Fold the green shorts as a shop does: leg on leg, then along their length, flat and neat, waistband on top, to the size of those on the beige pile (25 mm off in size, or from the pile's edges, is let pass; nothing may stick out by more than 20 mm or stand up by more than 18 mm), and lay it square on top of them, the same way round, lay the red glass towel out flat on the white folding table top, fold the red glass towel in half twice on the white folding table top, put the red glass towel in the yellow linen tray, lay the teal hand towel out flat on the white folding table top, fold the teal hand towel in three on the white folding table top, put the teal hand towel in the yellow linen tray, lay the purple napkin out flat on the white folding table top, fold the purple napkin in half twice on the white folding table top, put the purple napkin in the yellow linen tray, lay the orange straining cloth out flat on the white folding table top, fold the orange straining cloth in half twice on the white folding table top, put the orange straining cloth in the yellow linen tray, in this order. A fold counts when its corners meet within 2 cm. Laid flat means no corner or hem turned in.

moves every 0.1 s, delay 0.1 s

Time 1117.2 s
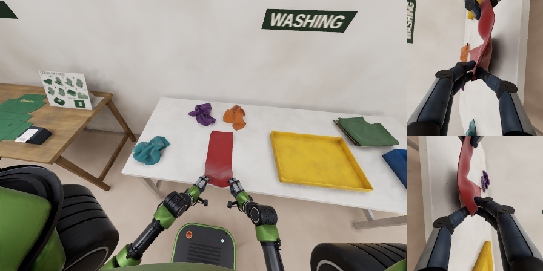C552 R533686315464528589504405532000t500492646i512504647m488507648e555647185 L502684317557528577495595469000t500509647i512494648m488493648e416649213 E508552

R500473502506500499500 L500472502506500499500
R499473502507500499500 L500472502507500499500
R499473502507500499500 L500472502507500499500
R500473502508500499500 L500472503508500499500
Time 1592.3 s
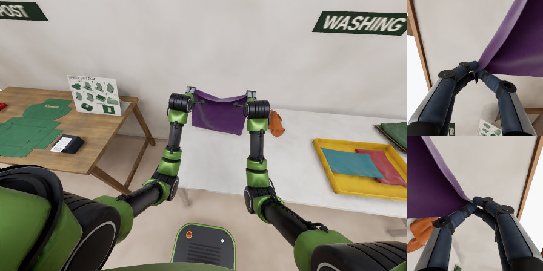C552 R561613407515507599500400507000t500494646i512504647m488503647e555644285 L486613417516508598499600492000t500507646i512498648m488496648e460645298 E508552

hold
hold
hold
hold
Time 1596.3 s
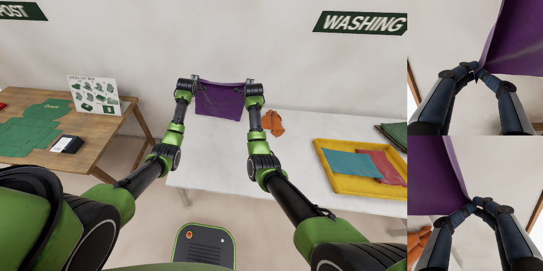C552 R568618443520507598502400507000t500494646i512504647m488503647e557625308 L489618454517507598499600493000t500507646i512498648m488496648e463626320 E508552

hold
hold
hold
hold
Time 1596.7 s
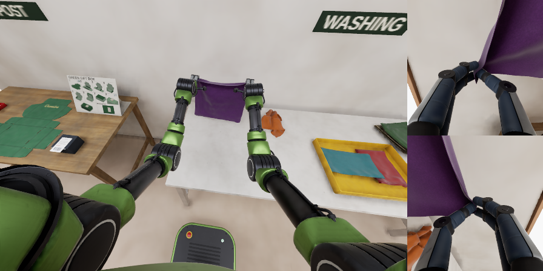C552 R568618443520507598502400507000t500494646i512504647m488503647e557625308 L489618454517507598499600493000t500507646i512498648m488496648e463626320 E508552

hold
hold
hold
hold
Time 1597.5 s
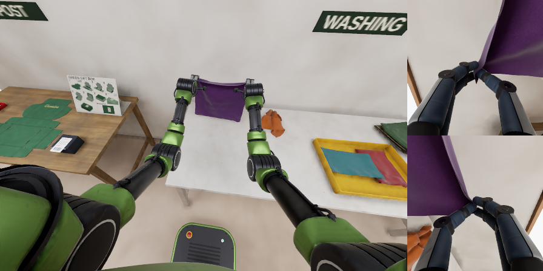C552 R568618443520507598502400507000t500494646i512504647m488503647e557625308 L489618454517507598499600493000t500507646i512498648m488496648e463626320 E508552

hold
hold
hold
R500501498 L499501498
R500503497 L499503497
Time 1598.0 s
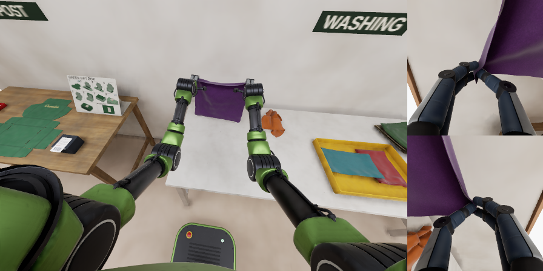C552 R568618443520507598502400507000t500494646i512504647m488503647e557625308 L489618454517507598499600493000t500507646i512498648m488496648e463626320 E508552

R500507496 L498507495
R500509494 L497509494
R500510493 L497510493
R500510491 L497509492501499501500
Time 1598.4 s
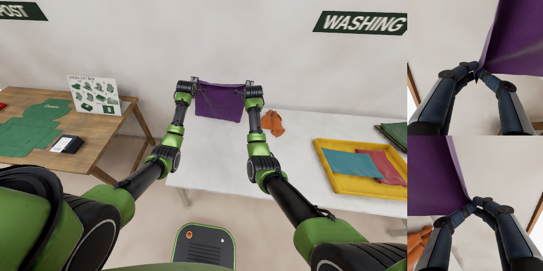C552 R568621442520507598502400507000t500494646i512504647m488503647e557626307 L488621453517507598499600493000t500507646i512498648m488496648e462627319 E508552

R500508490 L497509490
R499507488 L498507488
R499506487 L498505487500500500500
R499504486 L498504486
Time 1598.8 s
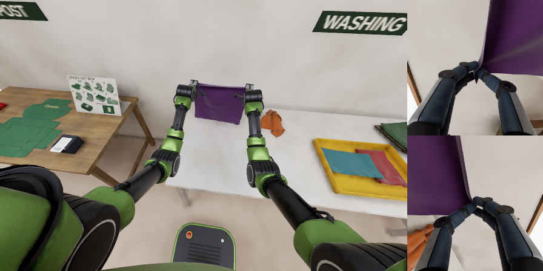C552 R568624439520507598502400507000t500494646i512504647m488503647e557629304 L487624450516507599498600493000t500507646i512498648m488496648e462631316 E508552

R499503486 L498503486
R498502485 L498503485
R498502485 L498501486
R498502485 L498502485
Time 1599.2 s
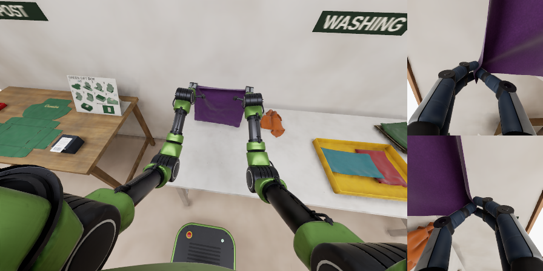C552 R567625435520507598502400507000t500494646i512504647m488503647e557633300 L486625445516507598498600493000t500507646i512498648m488496648e461634312 E508552

R498501486 L498501485
R498501485 L498501485
R498501485 L498501485
R498502485 L498501485
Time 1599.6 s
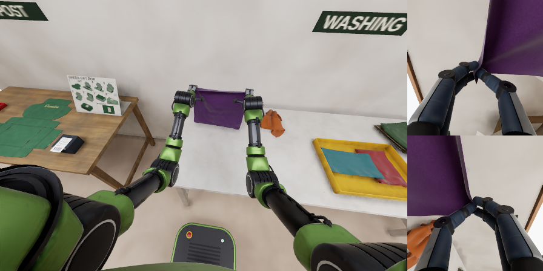C552 R567626430520507598502400507000t500494646i512504647m488503647e557636296 L486626441516507598498600493000t500507646i512498648m488496648e460637308 E508552

R498501486 L498501485
R498501486 L498501486
R498501486 L498501486
R498501485 L498501485
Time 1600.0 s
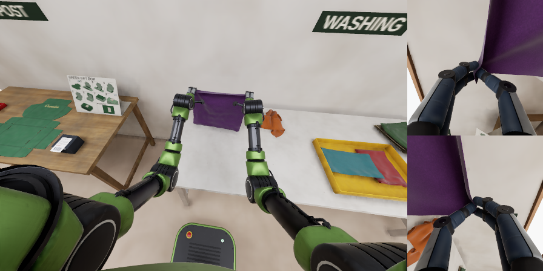C552 R566627425520507598502400507000t500494646i512504647m488503647e557639293 L485627436516507598498600493000t500507646i512498648m488496648e460640305 E508552

R498502485 L498501485
R498501485 L499502485
R498501485 L499501486
R498501485 L499501486499500500500
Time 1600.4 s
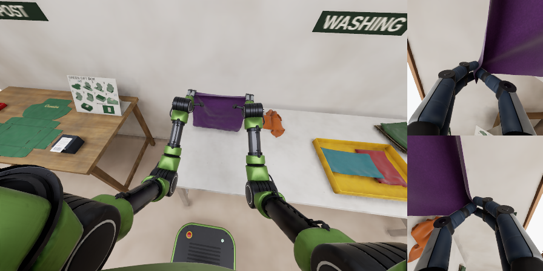C552 R565628421520507598502400507000t500494646i512504647m488503647e556642289 L485628431516507598498600493000t500507646i512498648m488496648e459643301 E508552

R498501485 L498501485
R499501486 L498501485
R499501486499500500500 L498501485
R499501486 L498501486
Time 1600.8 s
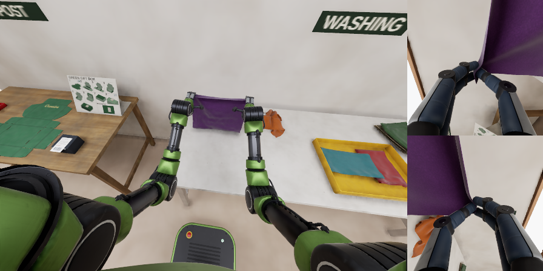C552 R565628416520507598502400507000t500494646i512504647m488503647e556644285 L484628426516508598498600492000t500507646i512498648m488496648e458645297 E508552

R498502485 L498501486
R498502485 L498503485
R498501485 L498502485
R498502486 L498502485499500500500
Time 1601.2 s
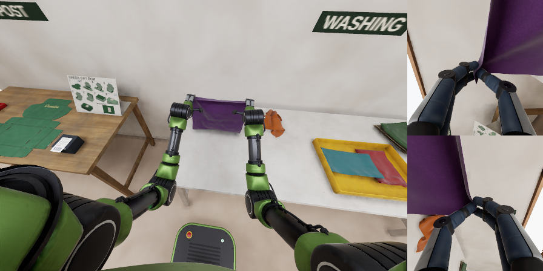C552 R564629411520508598502400508000t500494646i512504647m488503647e556647281 L483629422516508598498600492000t500507646i512498648m488496648e458647294 E508552

R498502486499500500500 L498502486
R498504486 L498503486499500501500
R498504486498500500500 L498504486499500501500
R499504486 L498505486498500501500
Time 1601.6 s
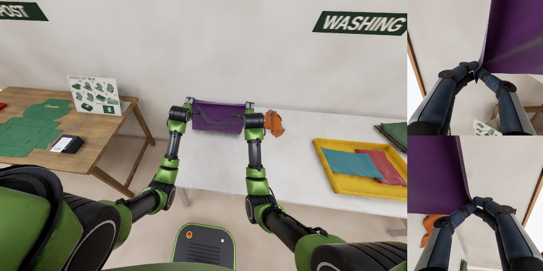C552 R564631407520509598502400509000t500494646i512504647m488503647e556649278 L483631417516509598498600491000t500507646i512498648m488496648e457649290 E508552

R499505487499500500500 L498505487
R499506487499500500500 L498506488498500500500
R499505489499500501500 L499505490
R499504491 L499503492
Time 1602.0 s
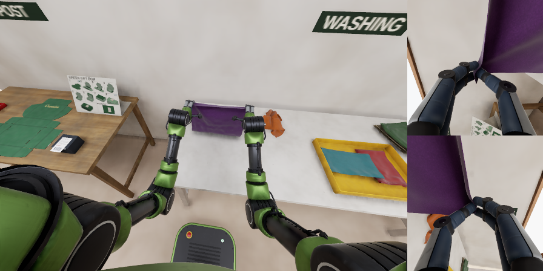C552 R563633402520511597502401510000t500494646i512504647m488503647e556650274 L482633413516512598498599489000t500507646i512498648m488496648e456651286 E508552

R500502495499500500500
hold
L500499498
R500499499
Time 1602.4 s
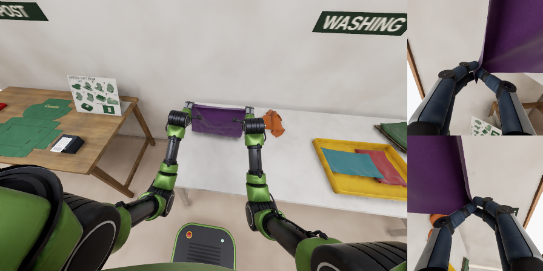C552 R563634401520512597502401512000t500494646i512504647m488503647e556651273 L482634412516512598498599488000t500507646i512498648m488496648e456652285 E508552

hold
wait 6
R499501496 L499501496499500500500
R499503493499500501500 L499503493
R499507489498500501500 L499507489498500500500
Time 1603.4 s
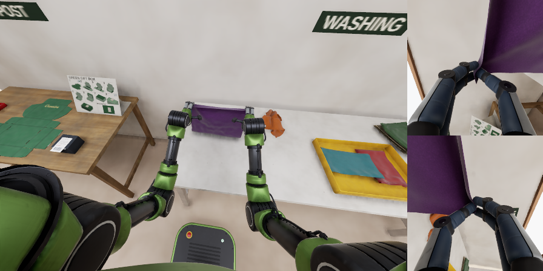C552 R563634400520512597502401512000t500494646i512504647m488503647e556651272 L482634411516513598498599488000t500507646i512498648m488496648e456652285 E508552

R498509487 L499509486498500501500
R498511485497500500500 L499510484497500501500
R498511485497500501500 L498511484497500501500
R498512484497500501500 L498511484497500500500
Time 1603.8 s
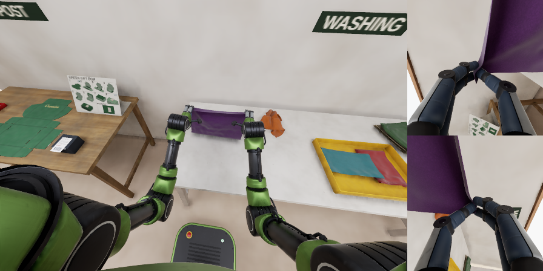C552 R562637396519515597503401515000t500494646i512504647m488503647e556652269 L482637406516516597497599485000t500507646i512498648m488496648e455653281 E508552

R498512484497500501500 L498512484497500500500
R498512484 L499512484497500500500
R498511485497500501500 L499511484497500501500
R498512485497500501500 L498512484497500501500
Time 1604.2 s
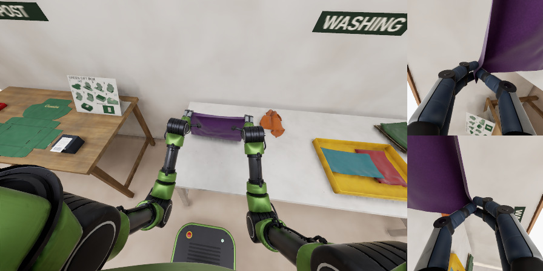C552 R562642391519518596504402518000t500494646i512504647m488503647e556654264 L481642401516519597497598481000t500507646i512498648m488496648e454654277 E508552

R498511485497500501500 L498512485497500501500
R498512484497500500500 L498512485
R498511484497500500500 L498511485498500500500
R498512484 L498512485497500500500
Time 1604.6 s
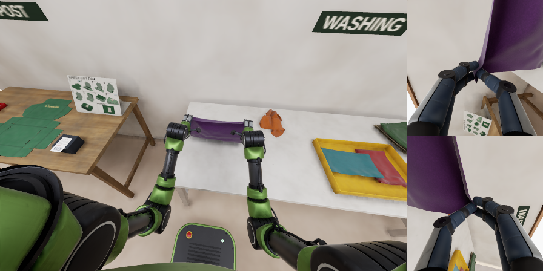C552 R561646386519522596505402522000t500494646i512504647m488503647e556655260 L480646396516522596496597478000t500507646i512498648m488496648e453656272 E508552

R498512485498500501500 L498512485
R498512485498500501500 L499512485497500501500
R498512486497500501500 L499512484
R498512485 L499512485498500501500
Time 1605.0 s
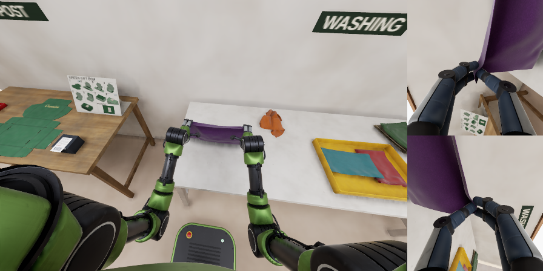C552 R560651381519525595505403524000t500494646i512504647m488503647e556656255 L480651391516526595495597475000t500507646i512498648m488496648e452657267 E508552

R498512485497500500500 L498513485497500500500
R498512484 L498512485497500500500
R498512485497500500500 L498512485497500500500
R498513485497500501500 L498512484
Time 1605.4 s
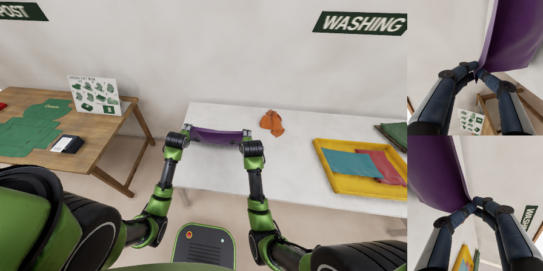C552 R560656376519528594506404527000t500494646i512504647m488503647e556657250 L479655386515529594495596471000t500507646i512498648m488496648e451657263 E508552

R498513485 L498512485498500501500
R498513485498500501500 L498513485498500501500
R498512486498500500500 L498512486497500501500
R499512485497500500500 L498513485497500500500
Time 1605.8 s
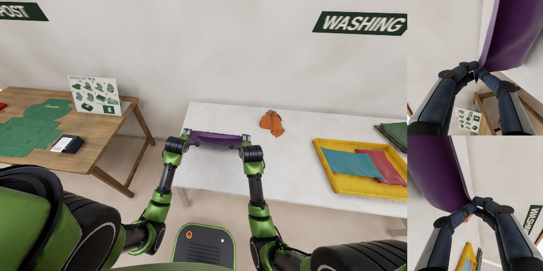C552 R559660371518531593507405530000t500494646i512504647m488503647e557658245 L479660381515531594494595469000t500507646i512498648m488496648e450658258 E508552

R499512485 L497512485497500500500
R498513485497500501500 L497513485
R498513485 L497512485498500501500
R498512485497500501500 L498512485498500501500
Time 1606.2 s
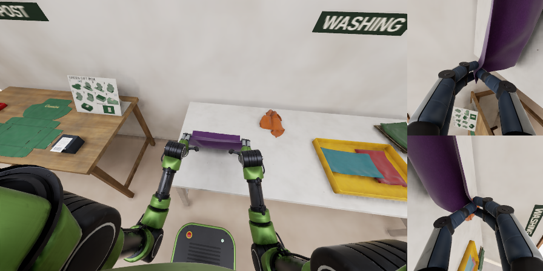C552 R559665366518534592507406533000t500494646i512504647m488503647e557658240 L478665377515535593494594466000t500507646i512498648m488496648e449658253 E508552

R498512485 L498512485497500501500
R498512486497500501500 L499512485497500500500
R498513486497500501500 L499513485497500500500
R498512486497500501500 L498513485497500500500
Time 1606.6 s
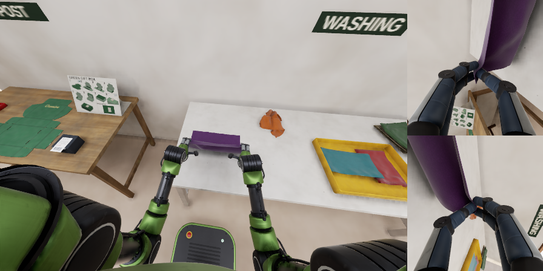C552 R558670362518537591508407536000t500494646i512504647m488503647e558658236 L477669372515538591494593463000t500507646i512498648m488496648e447658248 E508552

R497512485497500500500 L498512485497500501500
R497512485497500500500 L498513485497500501500
R498512485497500500500 L498513485497500501500
R498513485497500501500 L498513485497500500500
